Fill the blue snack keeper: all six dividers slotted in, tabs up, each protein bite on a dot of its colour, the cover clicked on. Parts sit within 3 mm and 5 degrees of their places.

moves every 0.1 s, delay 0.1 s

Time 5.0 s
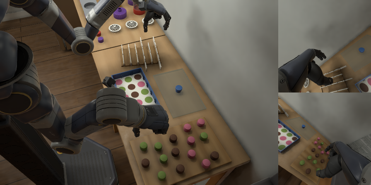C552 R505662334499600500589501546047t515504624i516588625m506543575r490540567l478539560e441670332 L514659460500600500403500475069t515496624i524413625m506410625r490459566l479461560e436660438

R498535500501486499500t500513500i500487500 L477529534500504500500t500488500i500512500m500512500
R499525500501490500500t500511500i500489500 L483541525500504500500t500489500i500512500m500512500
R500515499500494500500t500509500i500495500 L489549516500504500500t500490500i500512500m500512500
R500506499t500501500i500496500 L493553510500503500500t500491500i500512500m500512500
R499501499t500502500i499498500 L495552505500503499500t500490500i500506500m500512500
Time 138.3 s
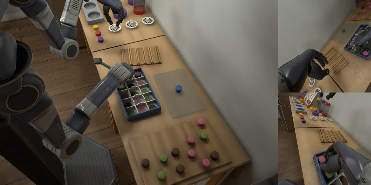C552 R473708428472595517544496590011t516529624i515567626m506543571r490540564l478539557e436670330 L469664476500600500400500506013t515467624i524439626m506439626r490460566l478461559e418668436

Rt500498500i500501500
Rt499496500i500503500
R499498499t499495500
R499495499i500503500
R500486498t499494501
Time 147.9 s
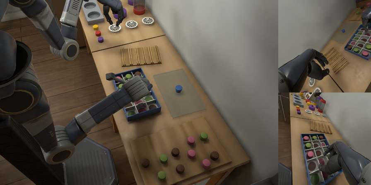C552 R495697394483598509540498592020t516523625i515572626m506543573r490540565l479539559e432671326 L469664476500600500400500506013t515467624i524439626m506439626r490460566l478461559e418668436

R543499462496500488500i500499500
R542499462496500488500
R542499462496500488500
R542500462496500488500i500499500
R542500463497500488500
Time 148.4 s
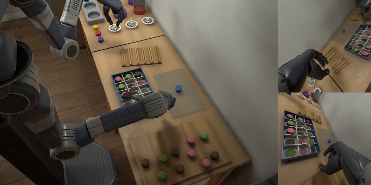C552 R519696373505600502539496592018t515524624i515571626m506543574r490540566l479539559e438670328 L469664476500600500400500506013t515467624i524439626m506439626r490460566l478461559e418668436

R542500463497500488500
R541501463496500488500
R538504465496501489500
R533509470497501490500
R522513480498500492500
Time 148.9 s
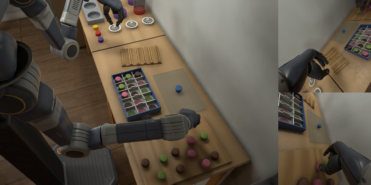C552 R543698353526596495538494592018t515524624i515571626m506543574r490540566l479539559e448669329 L469664476500600500400500506013t515467624i524439626m506439626r490460566l478461559e418668436

R510514490498500494500
R502508497
R499502499
R499500500
hold
hold
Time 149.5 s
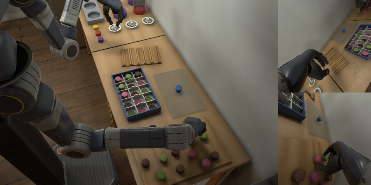C552 R547703349533594493538493592018t515524624i515571626m506543574r490540566l479539559e449668328 L469664476500600500400500506013t515467624i524439626m506439626r490460566l478461559e418668436

hold
hold
R498499501
hold
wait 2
R500505499t500498500i500501499
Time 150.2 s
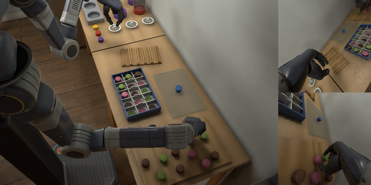C552 R547703349533594493538493592018t515524624i515571626m506543574r490540566l479539559e449668328 L469664476500600500400500506013t515467624i524439626m506439626r490460566l478461559e418668436

R500510499
R499510499i500501500
R499507500
R499504500
hold
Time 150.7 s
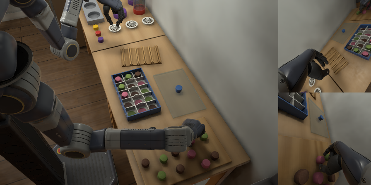C552 R547707349532594493538494592021t515522624i515572625m506543574r490540566l479539559e448668328 L469664476500600500400500506013t515467624i524439626m506439626r490460566l478461559e418668436

hold
hold
Rt500505500i500495500
hold
Ri500495500
Rt500504500i500495500
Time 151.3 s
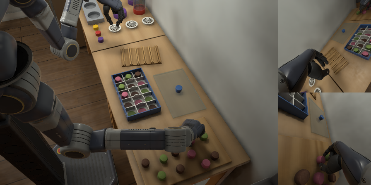C552 R548707349533594493538493592015t515526624i515568626m506543574r490540566l479539559e448669328 L469664476500600500400500506013t515467624i524439626m506439626r490460566l478461559e418668436

Ri500495500
Rt500500499i500498499
Rt500501500i500497499m500500499r500500499l500500499
Ri500498499m500500498r500500498l500500498
Rt500504500i500497500m500500497
Rr500501498
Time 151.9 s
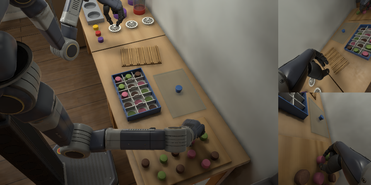C552 R548707349533594493538493592014t515526625i515565625m506543573r490540565l478539558e448669328 L469664476500600500400500506013t515467624i524439626m506439626r490460566l478461559e418668436

R499494499
R499484499
R498476501
R496473504
R490475515
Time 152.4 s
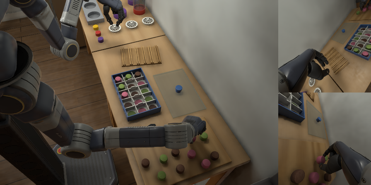C552 R547700349533594493538493592013t515527625i515566626m507543571r490541563l478539558e449668328 L469664476500600500400500506013t515467624i524439626m506439626r490460566l478461559e418668436

R480480531
R472488543
R468494548
R467498549
R468499549
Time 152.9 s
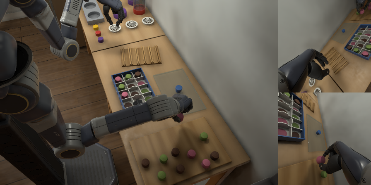C552 R534693370533594493538494592013t515527625i515566626m507543571r490541563l478539558e442670329 L469664476500600500400500506013t515467624i524439626m506439626r490460566l478461559e418668436

R468500549
R468500549
R467499549
R467499549501500500500
R468499549
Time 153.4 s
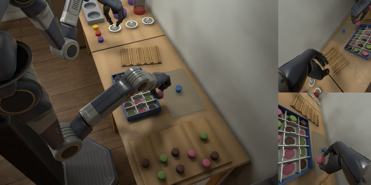C552 R517692397533594493538494592013t515527625i515566626m507543571r490541563l478539558e437670329 L469664476500600500400500506013t515467624i524439626m506439626r490460566l478461559e418668436

R468500549
R469502547
R471505543
R478509531
R489514515
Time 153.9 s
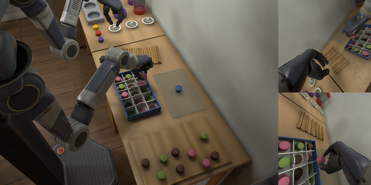C552 R501694423533594493538493592013t515527625i515566626m507543571r490541563l478539558e442669335 L469664476500600500400500506013t515467624i524439626m506439626r490460566l478461559e418668436

R496513504
R499506499
hold
hold
hold
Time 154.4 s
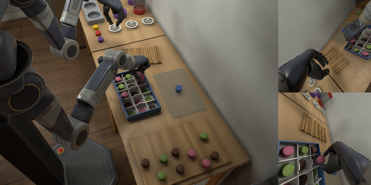C552 R499699426533594494538493592013t515527625i515566626m507543571r490541563l478539558e442669336 L469664476500600500400500506013t515467624i524439626m506439626r490460566l478461559e418668436

hold
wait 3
R499506498
R499513497
R500518497
R500518499
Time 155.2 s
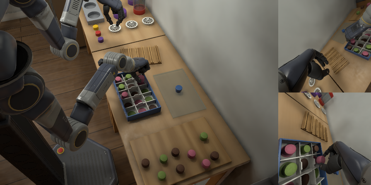C552 R499703425532594494538493592013t515527625i515566626m507543571r490541563l478539558e441669335 L469664476500600500400500506013t515467624i524439626m506439626r490460566l478461559e418668436

R499514499
R499508499
hold
R499501498
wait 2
R500501498t500501500i501497499
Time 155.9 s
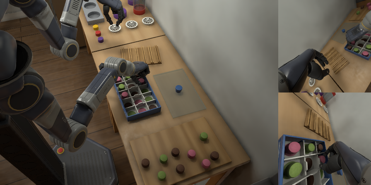C552 R499708425533594494538493592012t515528624i515566626m507543571r490541563l478539558e440669334 L469664476500600500400500506013t515467624i524439626m506439626r490460566l478461559e418668436

R500501497t500501500i500499500
R500501497t500499500i500501500
Rt499497500i499502500
R500498498t499495500i500503500
R500494498t499494500i500504500
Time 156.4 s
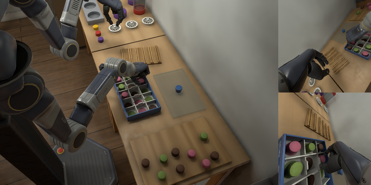C552 R499708425532594494538493592012t516529624i515568626m507543571r490541563l478539558e440670334 L469664476500600500400500506013t515467624i524439626m506439626r490460566l478461559e418668436

R500486498t499493501
R501480496t498493501i500503500
R505476486501500502500i499503500
R510477472501500504500t499500500i499501500m500500501r500500501l500500501
R515484458501500504500i500499499m500500502r500500502
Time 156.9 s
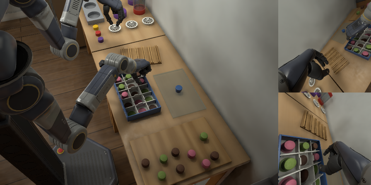C552 R501699421531595494538493592022t515521625i515573626m506543571r490541563l478539558e440670334 L469664476500600500400500506013t515467624i524439626m506439626r490460566l478461559e418668436

R518492450502501505500i500498499l501500502
R519497447502501505500t500501500m500500502
R520499446501500505500i500499500r500499501
R520500447501500505500i500499500
R520500447501501506500
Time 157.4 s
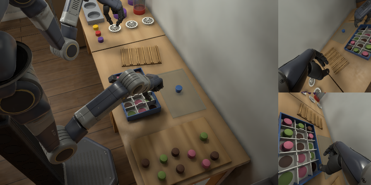C552 R511696393522598497539494592019t515523625i515571625m507543574r490540566l479539560e433671327 L469664476500600500400500506013t515467624i524439626m506439626r490460566l478461559e418668436

R520499447501501506500
R520499447501501505500
R520499447502500505500
R519500447502500505500
R519500446501501505500
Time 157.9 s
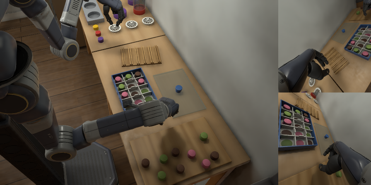C552 R522696364512599501541495591019t515523625i515571625m507543574r490540566l479539560e436671327 L469664476500600500400500506013t515467624i524439626m506439626r490460566l478461559e418668436

R519501447501501505500
R518505452501501505500
R515510460501500505500e526494501
R509513474
R504513487500500502500
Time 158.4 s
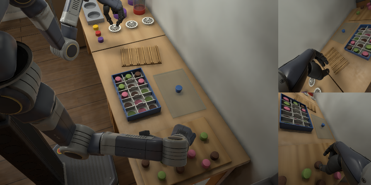C552 R531700339503600504542496591019t515523625i515571625m507543574r490540566l479539560e449668328 L469664476500600500400500506013t515467624i524439626m506439626r490460566l478461559e418668436

R500508495
R499502499
hold
hold
hold
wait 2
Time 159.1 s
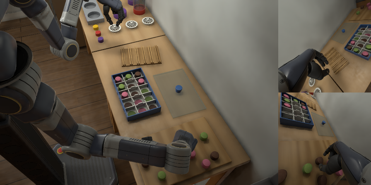C552 R532703337501600503542496591019t515523625i515571625m507543574r490540566l479539560e451668327 L469664476500600500400500506013t515467624i524439626m506439626r490460566l478461559e418668436

R499500501
hold
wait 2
R499504499t500499500i500501500
R499509499
R498509499
